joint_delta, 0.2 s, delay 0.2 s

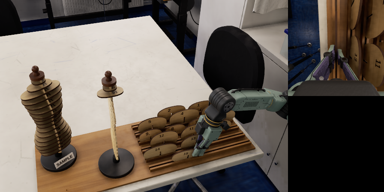R joints -19 92 -68 110 97 -95 9, 326 478 51, -13 23 -97, 85 52 1, 6. Torso joints 617. Base. Camera -487 493 950, 76 18 -62, 23 -97 0

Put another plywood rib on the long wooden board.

R502505504498508498499513 B500500500
